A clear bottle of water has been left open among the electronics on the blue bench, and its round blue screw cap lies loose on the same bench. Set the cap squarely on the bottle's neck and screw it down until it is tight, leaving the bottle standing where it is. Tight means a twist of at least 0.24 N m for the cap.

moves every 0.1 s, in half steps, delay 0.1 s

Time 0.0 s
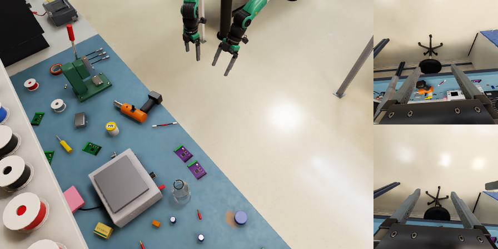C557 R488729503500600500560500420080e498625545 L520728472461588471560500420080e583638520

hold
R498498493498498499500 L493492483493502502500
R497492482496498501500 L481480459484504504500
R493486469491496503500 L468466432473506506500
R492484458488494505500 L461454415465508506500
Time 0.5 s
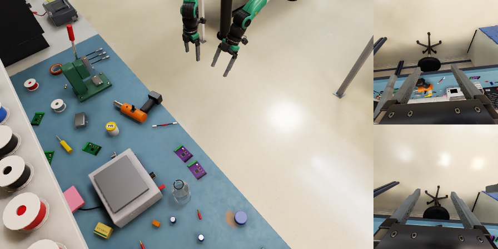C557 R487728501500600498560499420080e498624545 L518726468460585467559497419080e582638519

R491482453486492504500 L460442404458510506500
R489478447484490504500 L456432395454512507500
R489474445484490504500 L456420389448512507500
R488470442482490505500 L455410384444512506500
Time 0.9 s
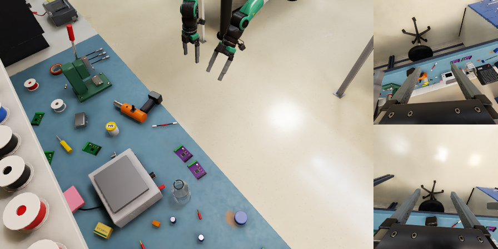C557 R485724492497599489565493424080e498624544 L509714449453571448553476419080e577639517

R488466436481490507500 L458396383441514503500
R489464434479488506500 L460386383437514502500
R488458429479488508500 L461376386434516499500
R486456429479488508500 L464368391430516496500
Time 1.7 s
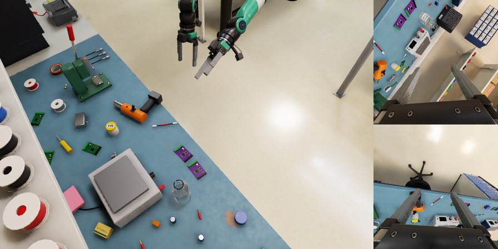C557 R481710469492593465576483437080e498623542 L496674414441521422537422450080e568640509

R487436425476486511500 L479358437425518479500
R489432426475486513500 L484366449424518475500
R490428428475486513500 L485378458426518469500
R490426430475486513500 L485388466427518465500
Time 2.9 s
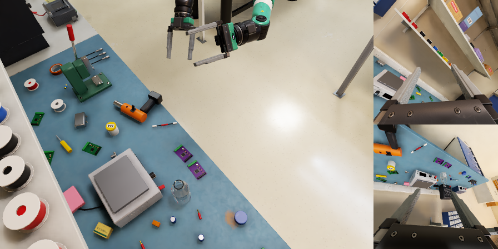C557 R477668433484564425593483466080e499620539 L492627395412490454474428565080e562635482

R496416459476490516500 L537516474460512446500
R497416461477492514500 L546522472464510445500
R498418466479494515500 L555528471469510445500
R499418468479494515500 L561532470474508446500
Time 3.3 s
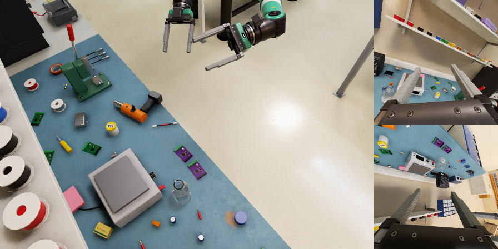C557 R476653426483552416596488473080e499619538 L500630390409510460460457581080e565631474

R498422472481494515500 L570532469478506447500
R499426475481494513500 L574534470483504451500
R500430479483494514500 L577532473487504452500
R501434482484496512500 L578530476490504455500
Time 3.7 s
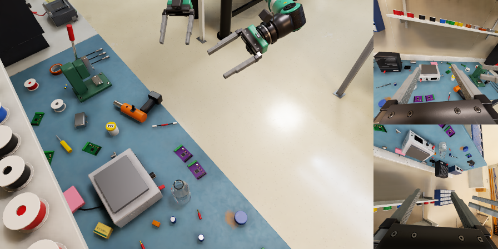C557 R476641422482542411597493477080e499618537 L511636386413530460454478586080e567629470

R501438484486496512500 L577526479494502458500
R500444485486496511500 L577524481494502463500
R501450490487496509500 L571520486498500466500
R500456492489498507500 L566518489498500470500
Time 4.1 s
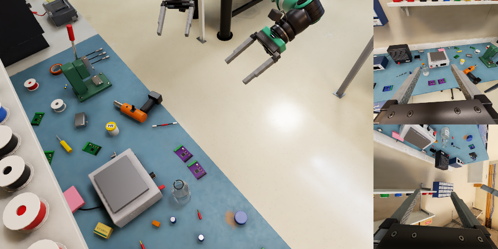C557 R476630419482531407598498481080e499617536 L526641382423550460451495587080e571625464

R500468494492500506500 L548512492500500479500
R501482496 L526506495500500487500
hold
hold
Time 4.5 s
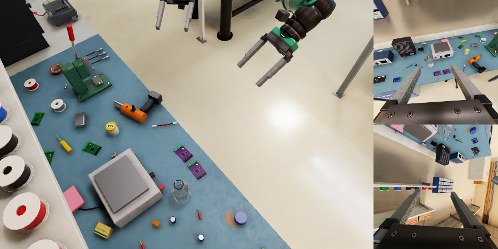C557 R476625418482528406598500481080e499617536 L532642381429557460451500587080e573624463

hold
hold
B503501501
B510503505
B521505511
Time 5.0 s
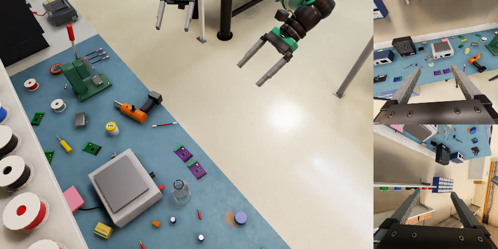C557 R476626417482528406598500481080e498617535 L532642380429558460451500587080e572624462

B532508517
B543511523
B551514527
B559516531
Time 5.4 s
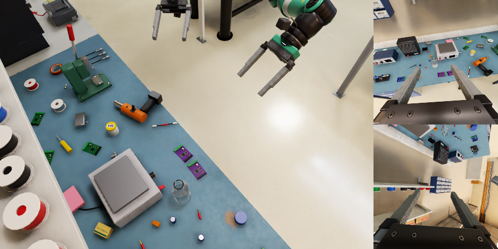C557 R474626404487528405599500486080e492617525 L532642369431558456446500584080e569624455

B564517534
B568519536
B570520537
L501500498 B570520537
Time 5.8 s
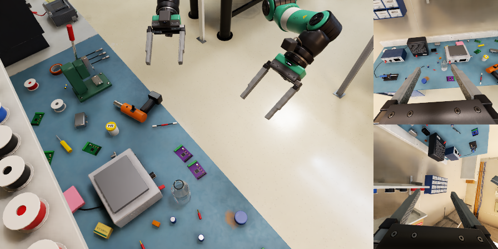C557 R472625373497528404600500497080e476617493 L533642345436557449438500578080e560624432

B568519537
B565518535
B560516532
B554514528
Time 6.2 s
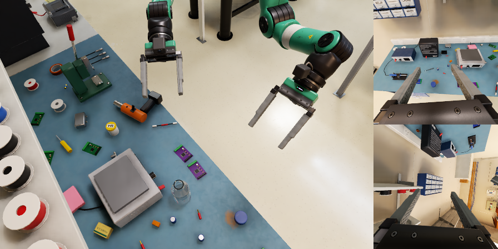C557 R473625348505528404600500506080e467617471 L536642326441557443431500572080e556624417

B546512524
B536510519
B525507514
B514504508
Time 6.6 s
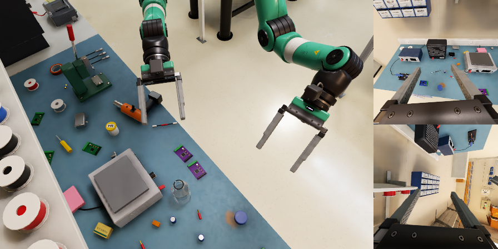C557 R475625330511528405599500512080e461617451 L540642311445557440427500568080e553624403

hold
hold
hold
hold
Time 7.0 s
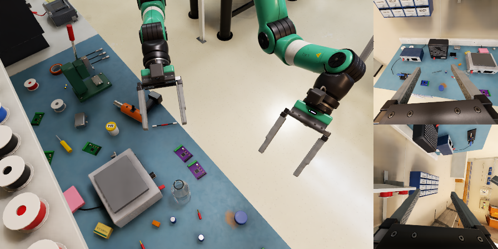C557 R475625328512528405599500513080e460617447 L540642310445558439426500567080e553624400

hold
R500502500 L500502500
R500506500 L500506500
R500512500e500514500 L500512500e500512500
R500522500e500524500 L500522500e500524500
R500530500e500534500 L500530500e501534498
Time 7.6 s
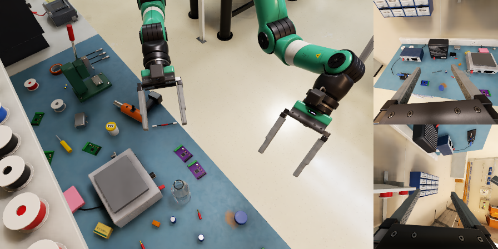C557 R475626328512528405599500513080e460617447 L540643310445558439426500567080e553624401

R500536500e500538500 L500536500e500538500
R500544500e500544500 L500544500e500544500
R500552500e500550500 L500554500e499550502
R500560500e500552500 L500560500e499554502
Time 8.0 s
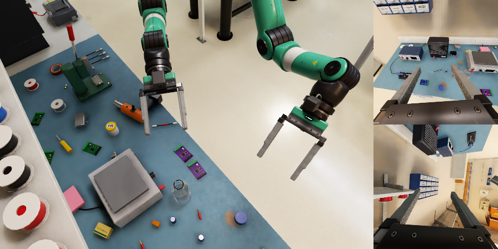C557 R475633328512528405599500513080e460624447 L540649310445558439426500567080e553631400

R500562500e500552500 L500562500e499554502
R500560500e500552500 L500558500e499552502
R500554500e500552500 L500554500e500552500
R500548500e500552500 L500550500e500552500
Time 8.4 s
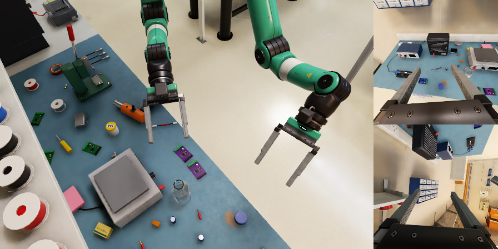C557 R475643328512528405599500513080e460633447 L540660310445558439426500567080e553640401

R500548500e500552500 L500548500e500552500
R500550500e500552500 L500550500e500552500
R500552500e500552500 L500552500e500552500
R500554500e500552500 L500554500e500552500
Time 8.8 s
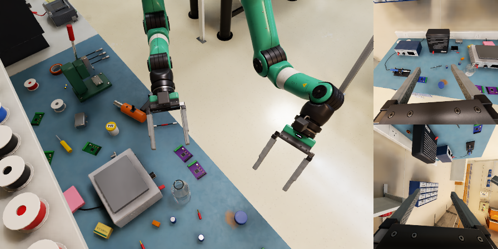C557 R475652328512528405599500513080e460643447 L540669310445558439426500567080e553649401

R500552500e500552500 L500552500e500552500
R500552500e500552500 L500552500e500552500
R500550500e500552500 L500550500e500552500
R500552500e500552500 L500552500e500552500
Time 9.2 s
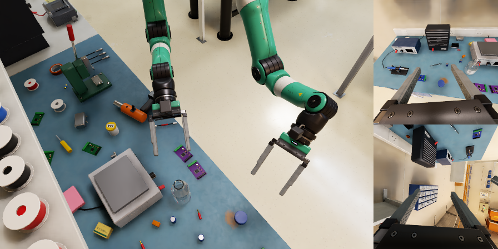C557 R475662328512528405599500513080e460652447 L540678310445558439426500567080e553659401

R500552500e500552500 L500552500e500552500
R500552500e500552500 L500552500e500552500
R500552500e500552500 L500552500e500552500
R500552500e500552500 L500552500e500552500
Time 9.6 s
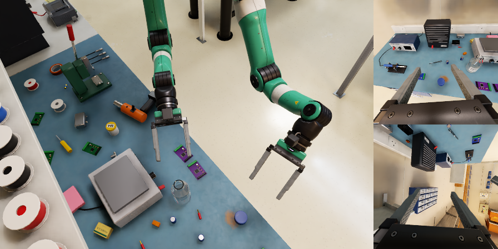C557 R475672328512528405599500513080e460663447 L540689310445558439426500567080e553670401

R500550500e500552500 L500550500e500552500
R500552500e500552500 L500552500e500552500
R500550500e500552500 L500550500e500552500
R500554500e500552500 L500554500e500552500
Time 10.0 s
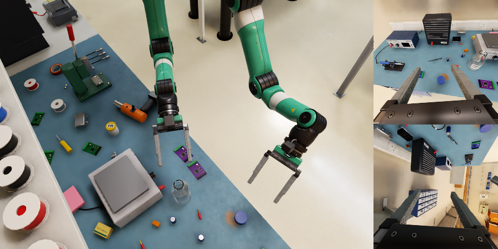C557 R475680328512528405599500513080e460670447 L540697310445558439426500567080e553677401

R500550500e500552500 L500550500e500552500
R500552500e500552500 L500552500e500552500
R500552500e500552500 L500552500e500552500
R500552500e500552500 L500554500e500552500
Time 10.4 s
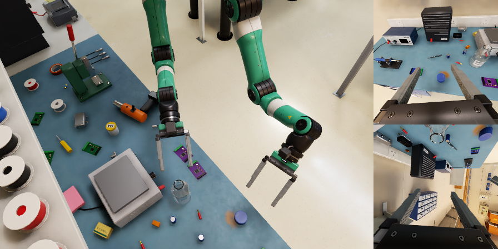C557 R475690328512528405599500513080e460682447 L540707310445558439426500567080e553688401

R500552500e500552500 L500552500e500552500
R500550500e500552500 L500550500e500552500
R500552500e500552500 L500550500e500552500
R500552500e500552500 L500552500e500552500
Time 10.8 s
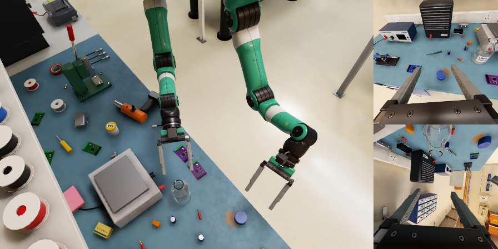C557 R475698328512528405599500513080e460689447 L540715310445558439426500567080e553695401

R500552500e500552500 L500552500e500552500
R500552500e500552500 L500552500e500552500
R500552500e500552500 L500552500e500552500
R500552500e500552500 L500552500e500552500
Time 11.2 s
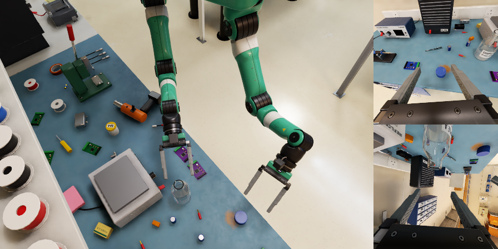C557 R475707328512528405599500513080e460698447 L540724310445558439426500567080e553704401

R500550500e500552500 L500550500e500552500
R500544500e501550498 L500544500e501550498
R500536500e501546498 L500536500e501546498
R500526500e501536498 L500528500e501536498
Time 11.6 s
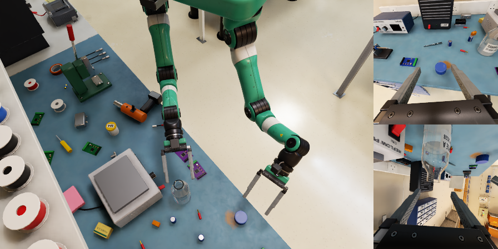C557 R475716328512528405599500513080e460707447 L540733310445558439426500567080e553714401

R500520500e500524500 L500520500e501524498
hold
hold
hold
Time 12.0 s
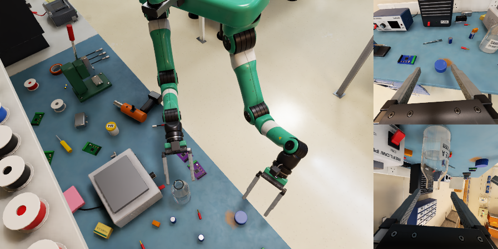C557 R475720328512528405599500513080e460712447 L540737310445558439426500567080e553719400

L500502500
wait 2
R497500500 L481516492500500500496
R494498501 L464532482500500500491
R492496501500502500500 L445550474
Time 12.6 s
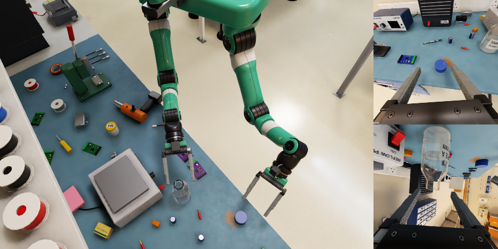C557 R475720328512528405599500513080e460712447 L540737310445558439426500567080e552719400

R490494500 L442558471
R493494500 L452560474
R493496500 L468556480
R494496501 L482546487500500500500
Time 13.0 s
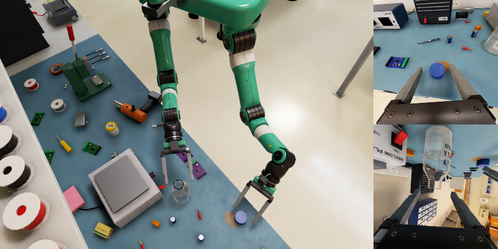C557 R474719328512528405599500512080e459712447 L530747305445558440426500567071e548719399

R494496501500502500500 L490534490
R496498502 L495520494
hold
hold
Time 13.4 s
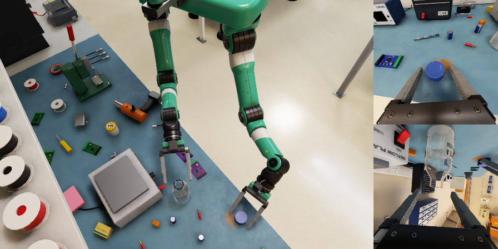C557 R473719328511528405599500511080e459712447 L528754303445558440426500568071e547719398

L500500500500500500460
L500500500500500500460
L500500500500500500460
L500500500500500500460
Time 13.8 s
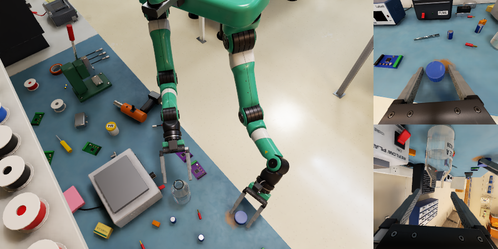C557 R473719328511528405599500511080e459712447 L528754302445557440426500567057e547719398

L500500500500500500490
L500500500500500500490
L500500500500500500490
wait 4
L493472503
L487440505500502500500
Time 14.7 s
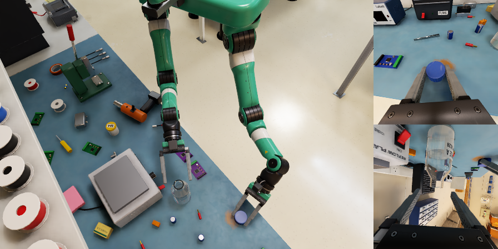C557 R473719328511528405599500511080e459712447 L528754302445558440426500567046e547719398

L478404507500504500500
L475384507500506500500
L470372508500508500500
L463370511500508500500
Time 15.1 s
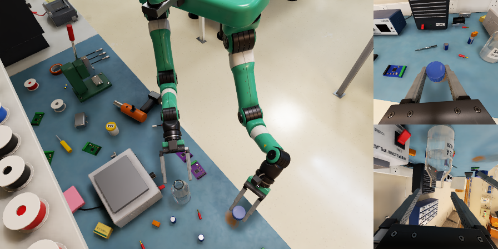C557 R473719328511528405599500511080e459712447 L524737304444558440427500569046e546718397

L446380518500510503500
L427392524500512503500
L404418532500516503500
L386444537500518500500
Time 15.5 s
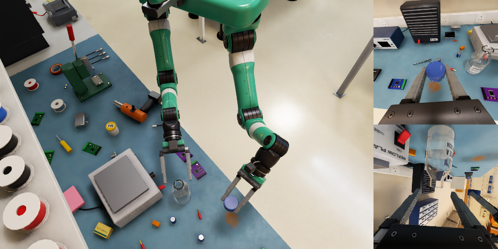C557 R473719328511528405599500511080e459712447 L514717307441558444431500573046e544714392

L375470542500520500500
L368484544500520500500
L368492544502520501500
L371496544502518501500
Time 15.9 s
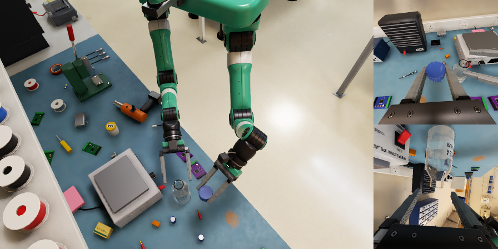C557 R473719328511528405599500511080e459712447 L492711314435558451440500580045e535713390

L384496540500516500500
L399496536499514502500
L422496528499512502500
L445496520
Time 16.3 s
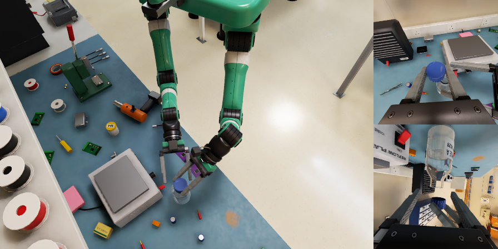C557 R473719328511528405599500511080e459712447 L472710321430558457448500585045e525713391

L469498510500506500500
hold
L497500500
hold
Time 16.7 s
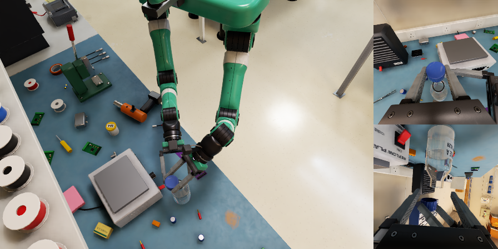C557 R473719328511528405599500511080e459712447 L467710323429558460451500587045e522713392

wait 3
R500522497504500501500
R502546494509500501500
R504572491516500502500
R505582489519500501500
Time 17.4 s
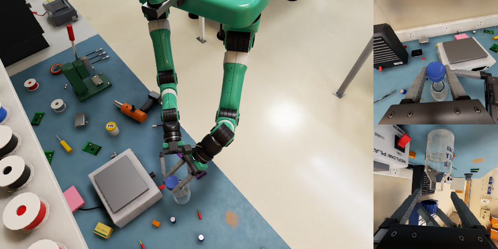C557 R473722328511530405599500511080e459712447 L467710323429558460451500587045e522713392

R502580490518500503500
R501568491513500502500
R500552493509500501500
R502538494507500500500
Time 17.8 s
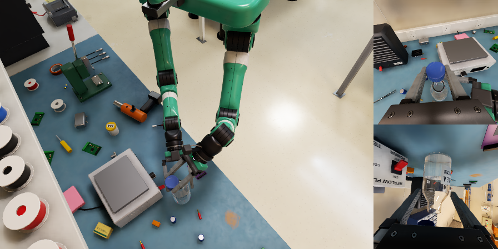C557 R473736326510539409599500511080e460708443 L467710323429558460451500587045e522713392

R501522496
hold
hold
R500500500500500500460
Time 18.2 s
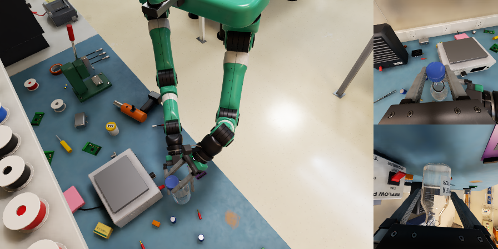C557 R474741325510542410599500511080e460705441 L467710323429558460451500587045e522713392

R500500500500500500460
R500500500500500500460
R500500500500500500460
R500500500500500500490
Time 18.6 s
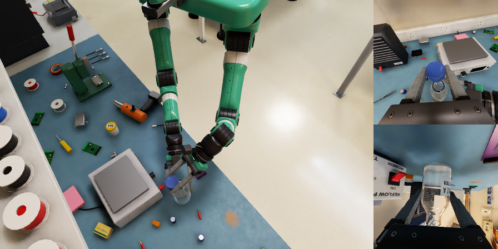C557 R474741325510542410599500511069e460705441 L467710323429558460451500587045e522713391

R500500500500500500490
R500500500500500500490
hold
hold
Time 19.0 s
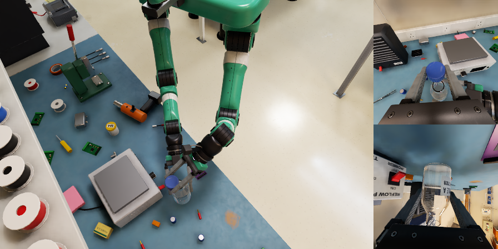C557 R474741325510542410599500511069e460705441 L467710323429558460451500587045e522713391

hold
hold
L507516505505500493500
L511532508509500484500
